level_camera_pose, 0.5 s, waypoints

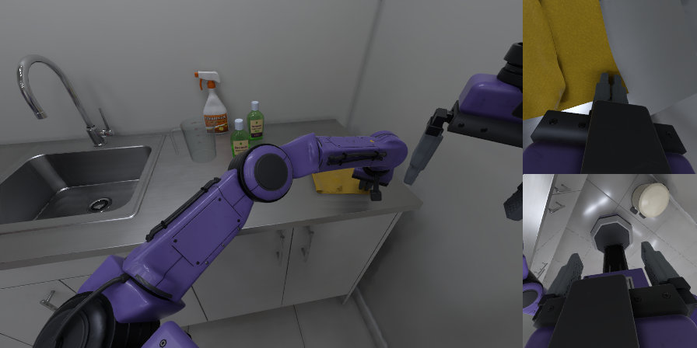R 248 178 194, 0 100 0, 82 0 -58, 94. L 334 459 510, 20 90 40, 90 0 -44, 7. Camera 478, 0 63 78, 100 0 0
R562545299500600500582500442094 L584615378520590540590500456007

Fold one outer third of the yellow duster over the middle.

R562545298 L582615379520590540590500456000
